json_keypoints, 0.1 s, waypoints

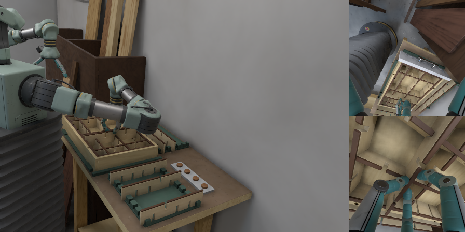R 385 -256 89, 4 8 -100, 49 87 9, 23, tips 0 -4 145, 23 15 146, -23 15 147. L 445 210 265, 0 -1 -100, 89 45 0, 142, tips 0 109 127, 95 -55 129, -95 -55 129. Base. Camera -691 -1046 715, 85 38 -37, 44 -89 11
{"right": {"points": [380.2, -265.0, 209.0, 374.8, -274.6, 87.6, 396.1, -237.2, 91.4], "thumb": [0.0, -3.7, 145.3], "index": [23.4, 14.6, 146.1], "middle": [-23.3, 14.7, 147.0]}, "left": {"points": [444.6, 210.1, 384.7, 517.1, 245.8, 264.5, 372.2, 173.2, 264.8], "thumb": [0.0, 109.2, 127.0], "index": [94.9, -54.9, 129.0], "middle": [-94.9, -54.8, 129.0]}, "base": [0.0, 0.0, 0.000]}

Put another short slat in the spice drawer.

{"right": {"points": [379.6, -264.6, 207.0, 375.0, -272.9, 85.7, 394.8, -238.0, 89.2], "thumb": [0.0, 9.2, 136.8], "index": [21.5, 2.6, 143.3], "middle": [-21.7, 3.4, 144.6]}, "left": {"points": [444.1, 209.3, 384.8, 516.4, 246.5, 265.0, 372.6, 171.7, 264.6], "thumb": [0.0, 109.3, 126.9], "index": [95.7, -55.5, 128.0], "middle": [-95.7, -55.4, 128.0]}, "base": [-0.2, -0.2, 0.000]}
